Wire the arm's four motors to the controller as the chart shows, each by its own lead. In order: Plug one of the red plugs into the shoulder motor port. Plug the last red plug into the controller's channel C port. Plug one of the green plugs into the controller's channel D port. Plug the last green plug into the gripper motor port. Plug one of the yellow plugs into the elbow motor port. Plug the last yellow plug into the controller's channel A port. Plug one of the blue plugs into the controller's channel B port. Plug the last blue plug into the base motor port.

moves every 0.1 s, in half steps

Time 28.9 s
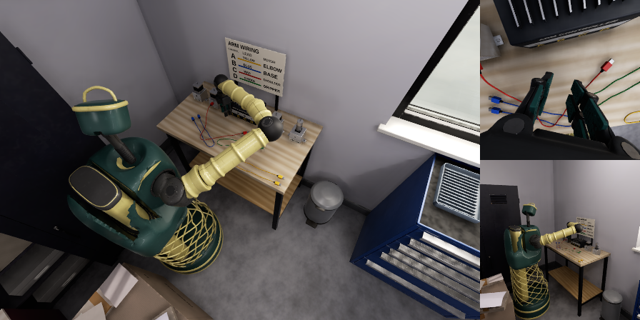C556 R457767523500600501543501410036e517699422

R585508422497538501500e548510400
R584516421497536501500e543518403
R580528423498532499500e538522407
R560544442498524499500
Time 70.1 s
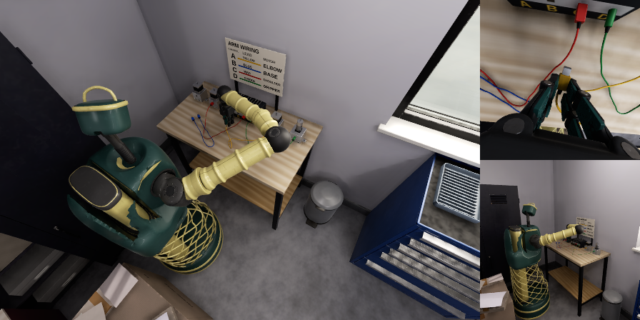C556 R458773508500600499576499435017e522699409

R447552597502476501500e466534605
R462552593502484501500
R481544583
R498528561504498501500
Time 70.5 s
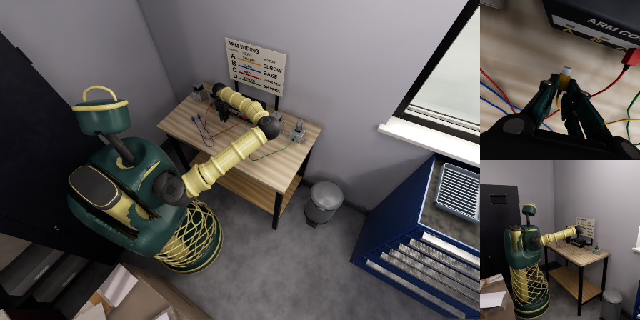C556 R449783528500600498583499445017e515705430

R511516538
R512508518
hold
hold
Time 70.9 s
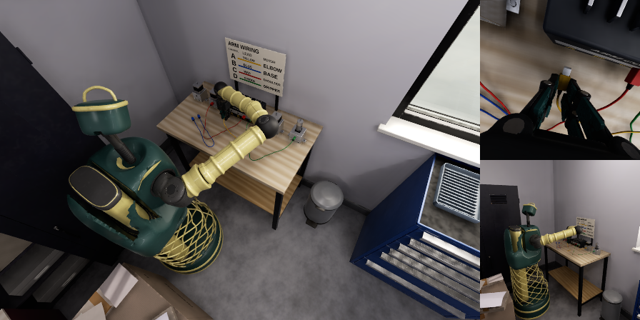C556 R451786533500600500583500445017e514707433

hold
R504502508498498499500
R511502517
R513502521
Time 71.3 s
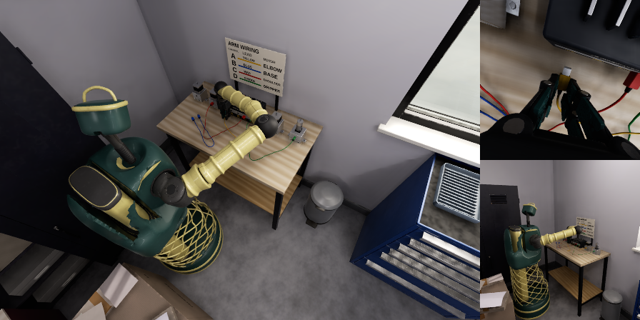C556 R452786535500600499584499446017e513707434

R513500521
R512498515
R510498514
R507500512
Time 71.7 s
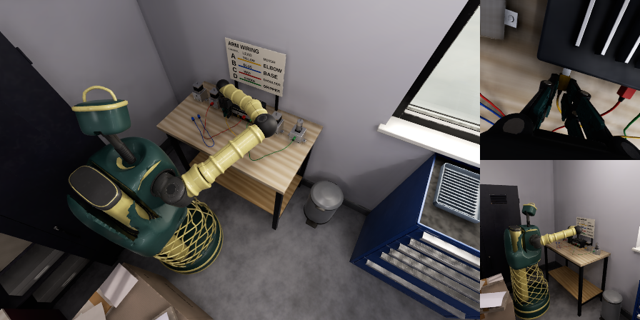C556 R454786538500600499584499446017e512708435

R504500515
R508500517
R511502519
R512502518
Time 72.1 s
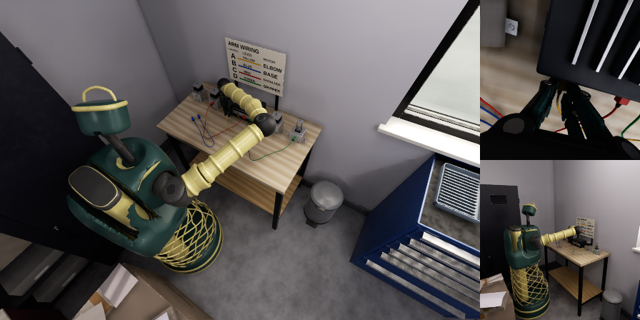C556 R456786541500600499584499446017e511708437

R513502516503500499500
R509504511
hold
hold
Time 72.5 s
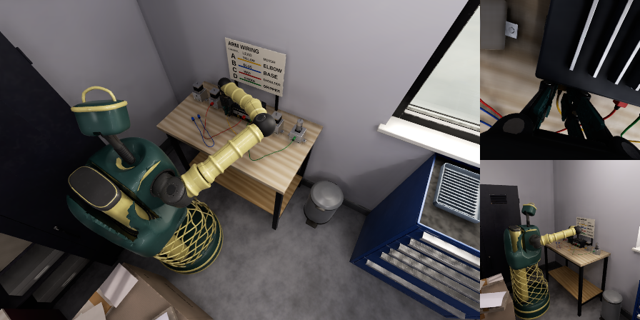C556 R456786542500600499584500446017e511709437

R504504505
R500504500501500498515
hold
hold
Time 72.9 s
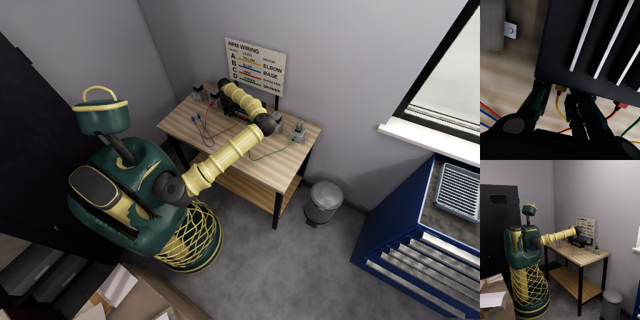C556 R456786542500600499584499445032e511708437

R499498497
R498494499500500500504
R497482498
R493466496
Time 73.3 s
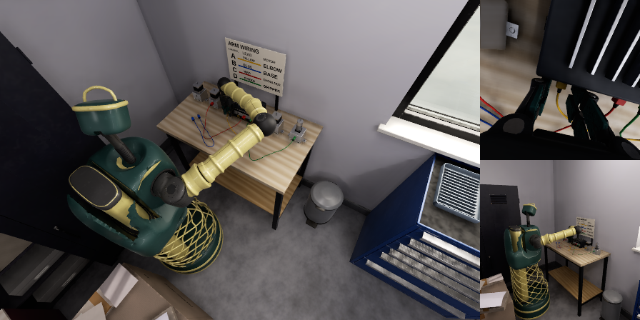C556 R456784542500600500584499445036e511707437

R473446494500494500500
R450434496500486500500
R428444500500470500500
R412464502500456500500
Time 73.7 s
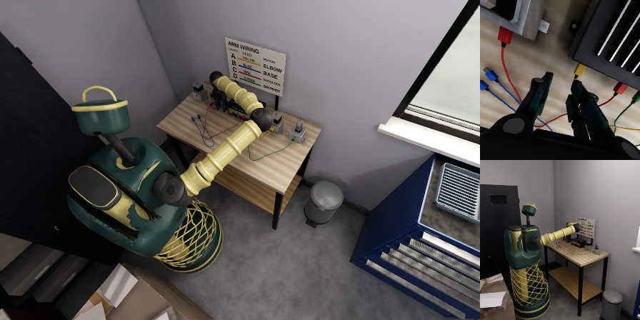C556 R444772541500600500592500460036e508701439

R406482505499448502500
R402490510499446502500
R404498511500446500500
R407502510500446500500
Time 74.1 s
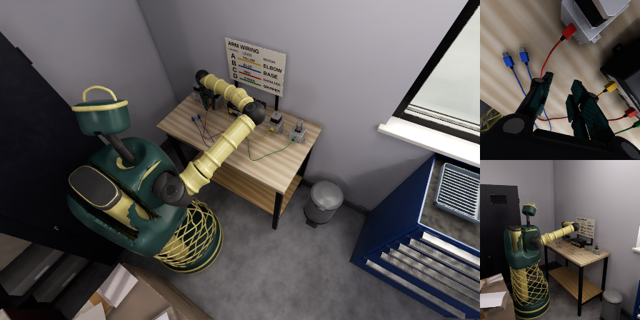C556 R423770543500600500600500500036e499700449

R408506508500446500500
R410512510500446500500e460522550
R420526509500456500500e463526545
R433542506501470503500
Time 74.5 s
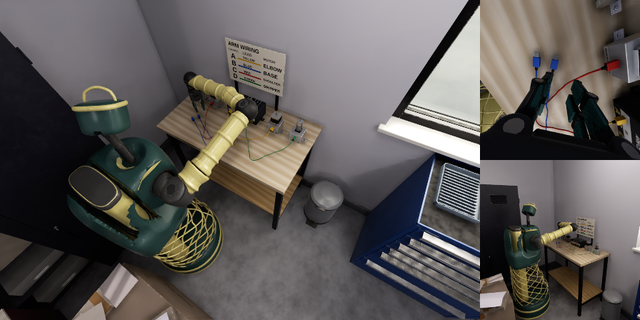C556 R404774545501600500593500536036e490704460

R460546502501484503500
R484538502
R497522501
R500508500500500500500
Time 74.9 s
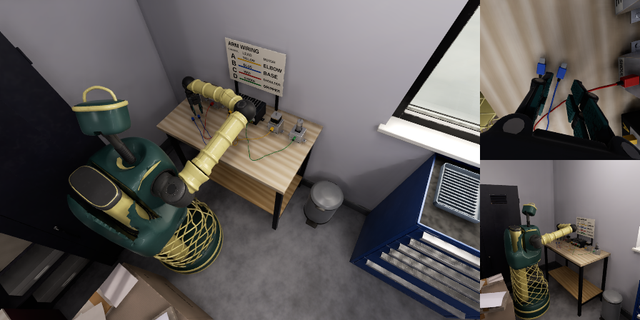C556 R401781545500600500592500540036e488709463

hold
hold
R501516498500502500497
R499536497500504500500
R499550497
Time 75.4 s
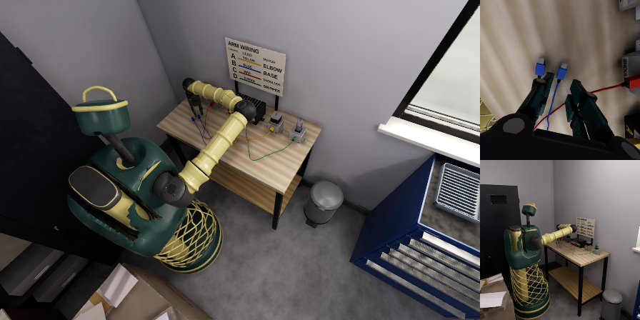C556 R401785545500600499592500539033e488711464

R501554498500502500500
R501548498
R499536497
R498522499
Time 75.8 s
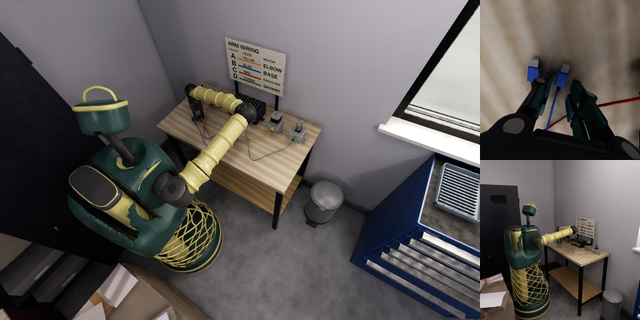C556 R401795544500600499592500538033e488716465

R497510501
R497504501
hold
hold
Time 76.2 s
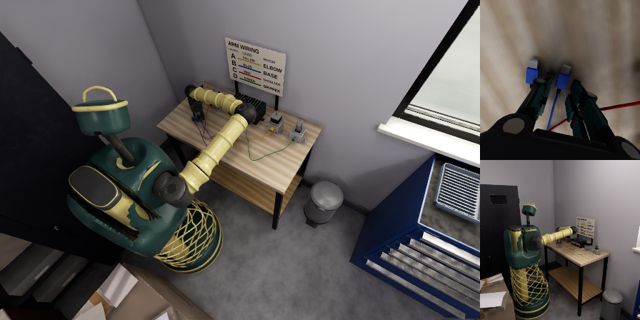C556 R401796544500600500592500538033e488716465

R497502501500500500490
R497502501500500500490
R500502500500500500470
R500502500
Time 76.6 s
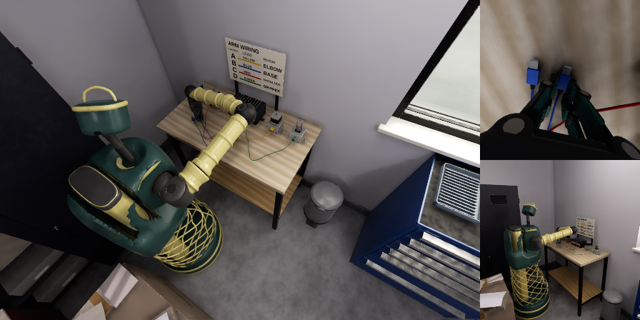C556 R401797545500600500592500538017e488716465

hold
hold
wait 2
R499486502
R499466502
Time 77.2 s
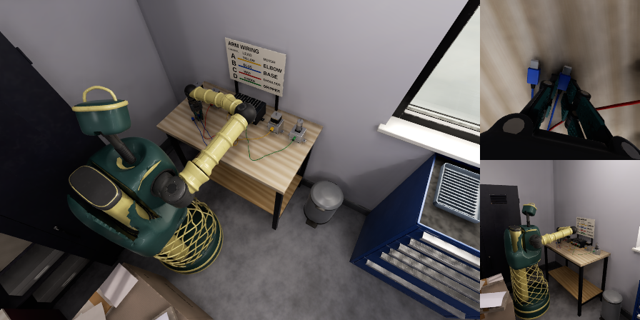C556 R401795545500600500592500538017e488716465

R508440496500502500500
R521426487500508500500
R547428476500522500500
R572440468498536499500
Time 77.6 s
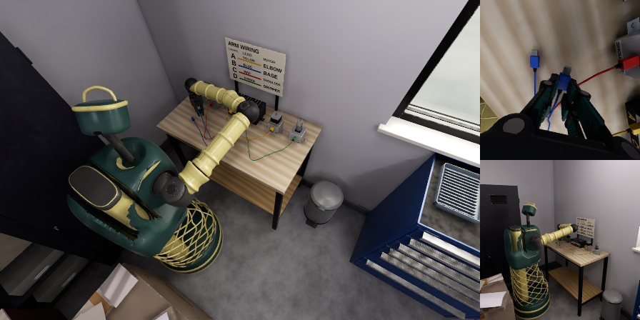C556 R408780541500600501596500527017e492707459

R585458463497544501500
R585478458499548502500
R588492458500550500500
R591500460498550499500e554496430
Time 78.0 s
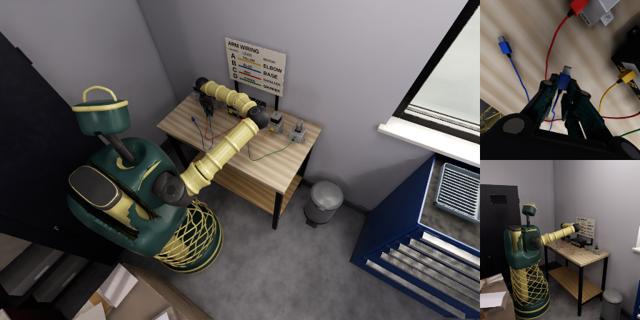C556 R427775532500600501600500491017e504702444

R589508461498548499500e549502434
R586514461498548499500e547504433
R585518463498548499500
R584522467498544499500
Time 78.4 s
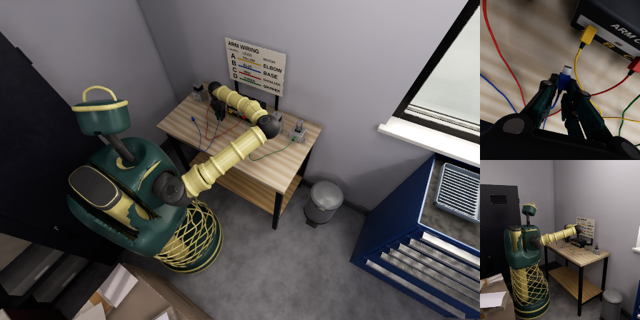C556 R446779524500600500589500455017e515703429

R584528479500532500500
R578528492500516500500
R555524510500506500500
R533518522
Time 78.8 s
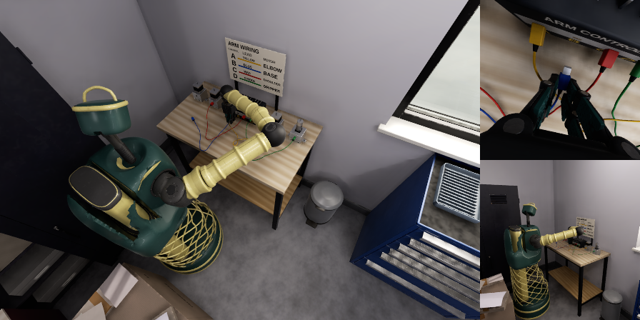C556 R461785524499600500584501445017e520707420

R514508519
hold
R500498500501500498500
hold
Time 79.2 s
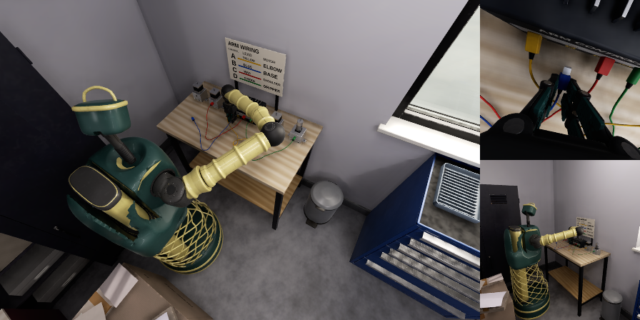C556 R462785525500600500584500445017e520707421

R498500503
R501500510
R508500517
R513502521
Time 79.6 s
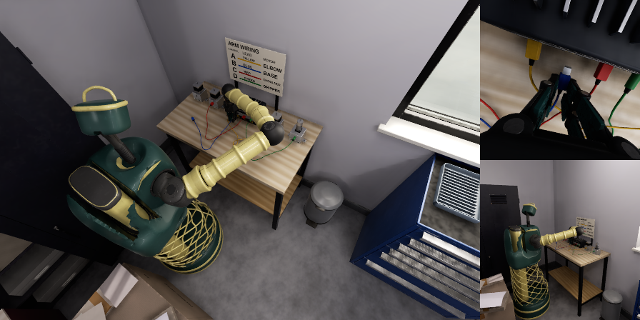C556 R463785528500600500584500445017e519708423

R513502521
R511500517501502498500
R508500513
R508500513
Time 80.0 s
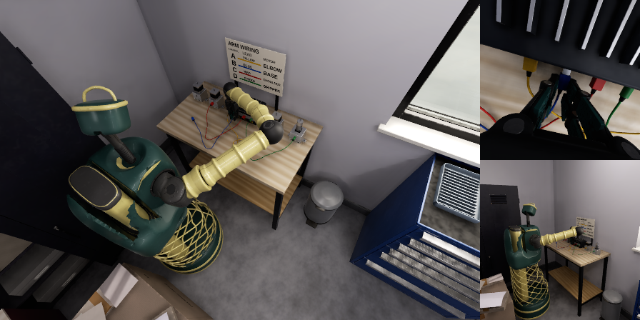C556 R466786531500600500583500445017e518708425

R508502513
R507502514
R511500517
R511502517
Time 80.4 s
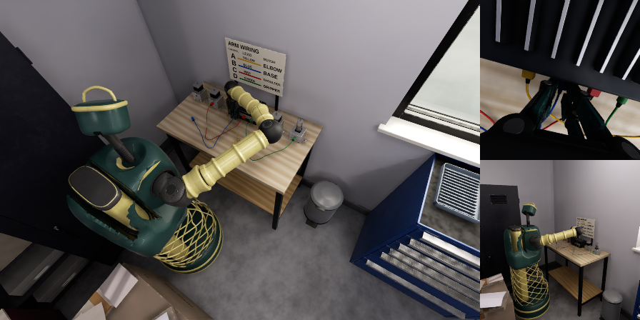C556 R467786534500600500583500445017e518708426

R512502515
R509502511
hold
hold
R506502506
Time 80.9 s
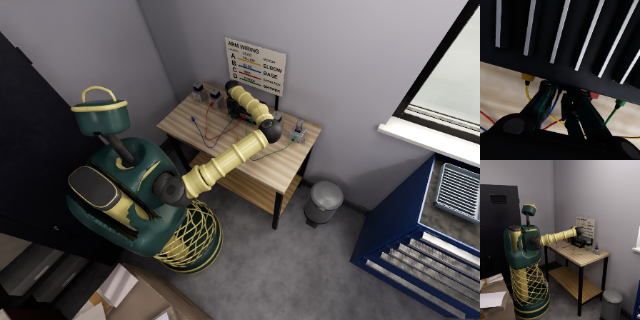C556 R468786534500600499583500445017e517709427

R502502501501500498515
hold
R499502502
R498500499
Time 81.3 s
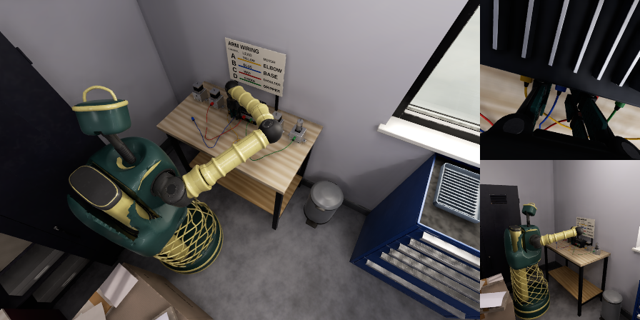C556 R468786535500600500583499445032e517709427

R499496497500500500504
R501484496
R494466494e502490489
R479444496500498500500e496480495
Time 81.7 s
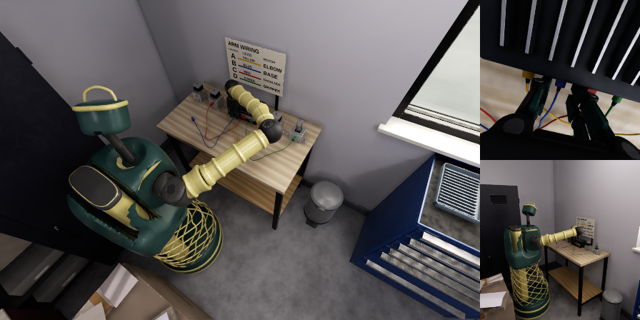C556 R468783534500600500583500445036e518707426

R461432498500494500500
R431436502500482500500
R406454505500468500500
R401474508500460500500
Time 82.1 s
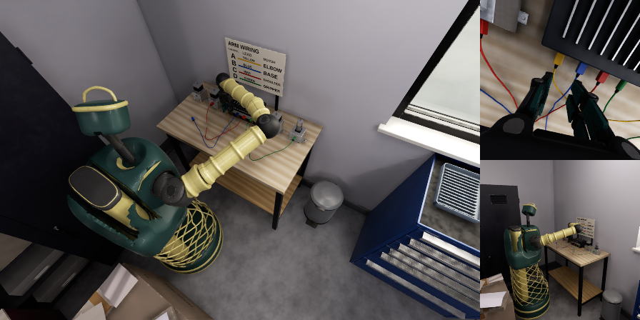C556 R454770534500600500590500457036e513701430

R402488510499454502500
R401492508499452502500
R401490508500454500500
R397492511500454500500
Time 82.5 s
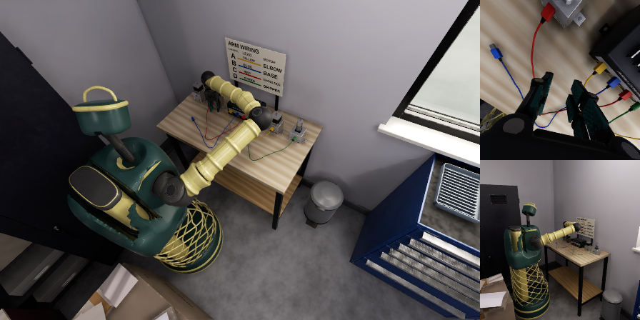C556 R432767536500600500600500491036e505699441

R399500512500454500500
R396504512500452500500
R397506511499454502500
R394512511499454502500
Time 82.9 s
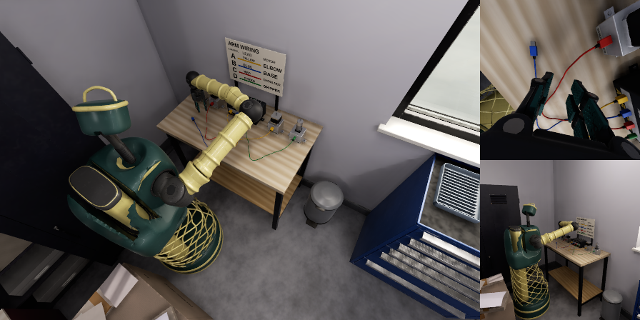C556 R409768538500600499596500526036e494700454

R400524510502458501500
R419544506502468501500
R445554499500480500500e475536534
R473552497
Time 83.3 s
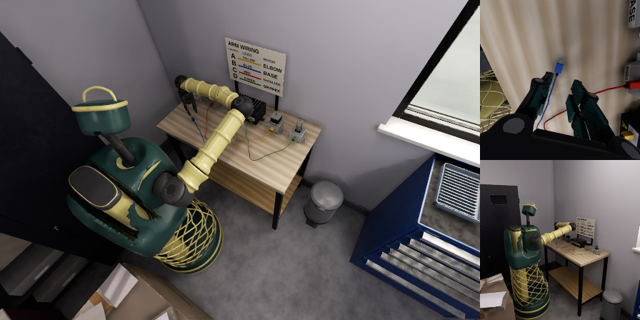C556 R392776539501600499587500549036e484705465

R492542497
R501522498
hold
hold
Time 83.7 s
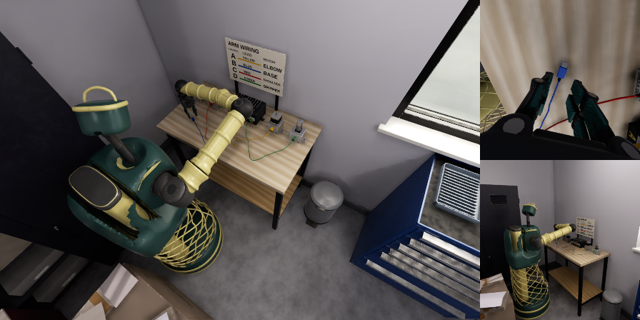C556 R391782539500600500587500550036e484708466

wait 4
R503500499
hold
R500500500
hold
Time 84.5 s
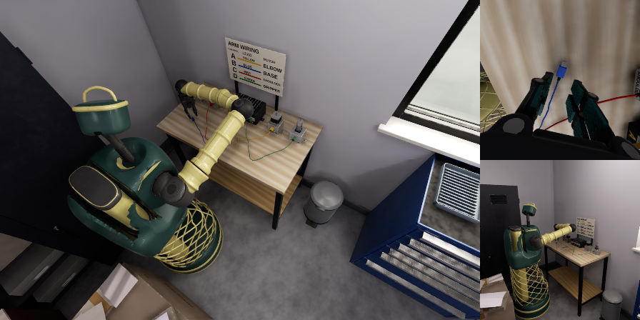C556 R391782539500600500587500550036e485708466

R497502501
R496514499
R497530498500502500500
R497544498500504500500
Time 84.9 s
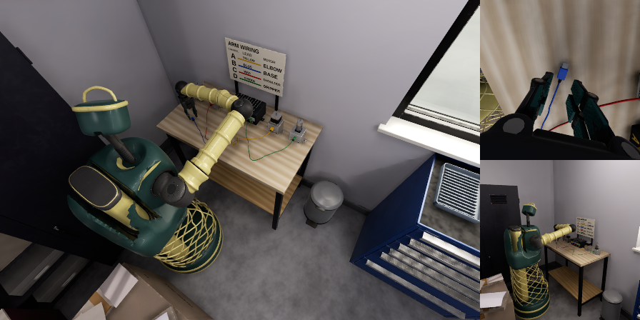C556 R390785539500600500587500549036e484710466

R498548499
R500544500
R499536502
R499522502
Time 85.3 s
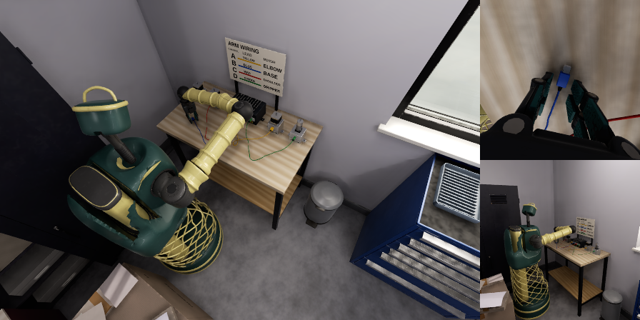C556 R390795539500600499588500548036e484715468

R500512500
hold
R500502500
R500500500500500500464
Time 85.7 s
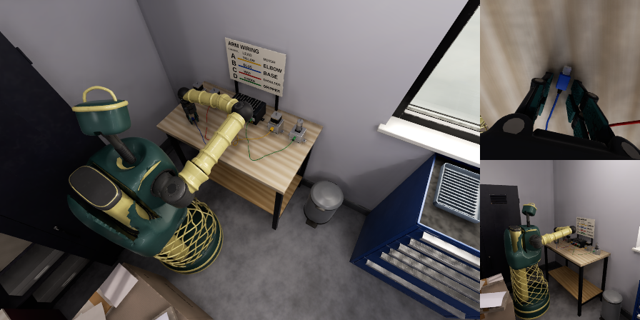C556 R390796539500600500588500548036e484715468

hold
hold
hold
hold
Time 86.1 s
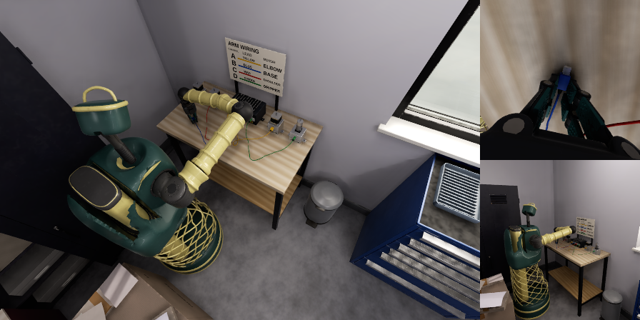C556 R390796539500600500588500548017e484715468

hold
R498484499
R497466501500502500500
R498446511500512500500
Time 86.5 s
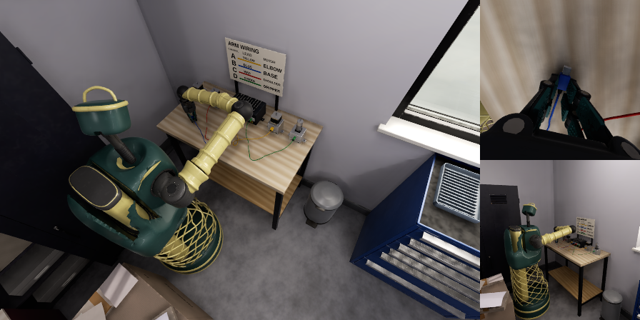C556 R390791539500600500588500547017e484713468

R496436521500522500500
R488446536500538500500
R482464546500552500500
R480480552500558500500
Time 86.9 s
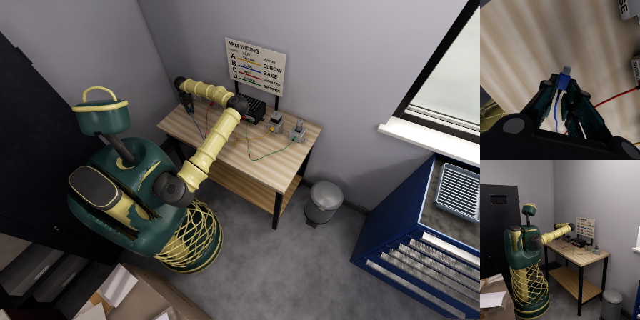C556 R387781548500600499599500516017e479707470

R479492553500558500500
R477502557503558499500
R476506558503558499500
R477508557501558498500
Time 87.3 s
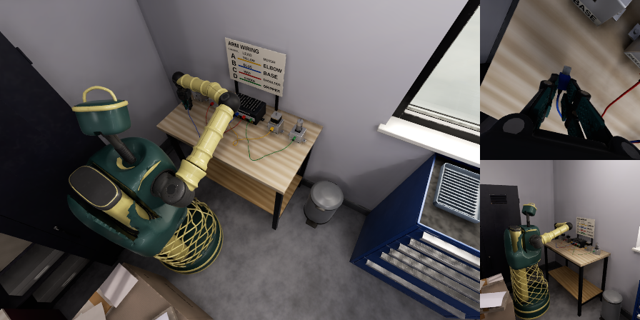C556 R382781560500600499596500472017e468706476

R483510558501554498500
R490512563502544501500
R498512564502530501500
R508512553503514499500
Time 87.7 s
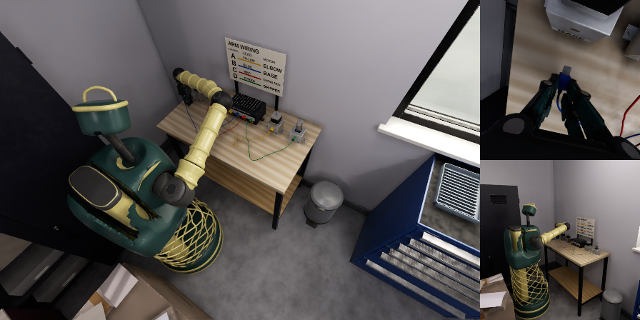C556 R381784574500600499584499445017e457708482

R512512539
R511508519
R504502505
hold
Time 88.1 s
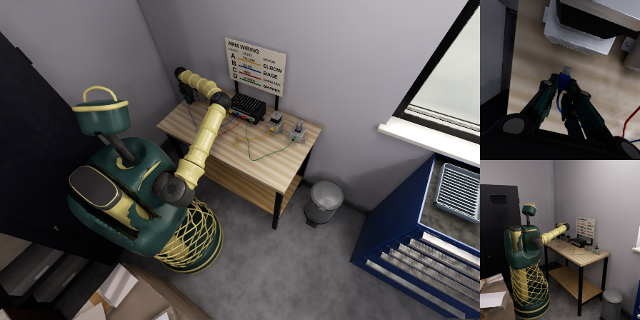C556 R382785578500600500584500445017e455711483

R498498499500500500500
R500500500
R505500511
R509500518
